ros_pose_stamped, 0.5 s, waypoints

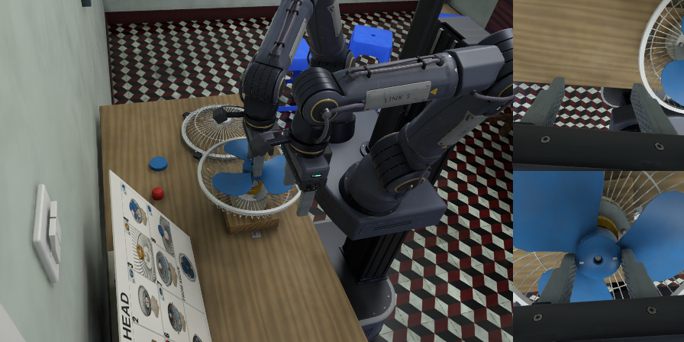R 372 94 977, 0 -1 -100, -5 -100 1, 46. L 354 294 1081, 0 0 -100, -1 -100 0, 69. Base. Camera 623 794 1678, -25 -67 -70, -96 27 9
right_pose: {position: {x: 0.3718, y: 0.0941, z: 0.9771}, orientation: {x: 1.000, y: -0.023, z: 0.000, w: 0.003}}
right_gripper: {position: 0.0465}
left_pose: {position: {x: 0.3539, y: 0.2944, z: 1.0812}, orientation: {x: 1.000, y: -0.003, z: -0.002, w: 0.001}}
left_gripper: {position: 0.0687}
base: {forward: 0.0000, left: 0.0000, turn_left: 0.000}

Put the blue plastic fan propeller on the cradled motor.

right_pose: {position: {x: 0.3722, y: 0.0938, z: 0.9638}, orientation: {x: 1.000, y: -0.023, z: 0.004, w: 0.001}}
right_gripper: {position: 0.0278}
left_pose: {position: {x: 0.3539, y: 0.2944, z: 1.0812}, orientation: {x: 1.000, y: -0.003, z: -0.002, w: 0.000}}
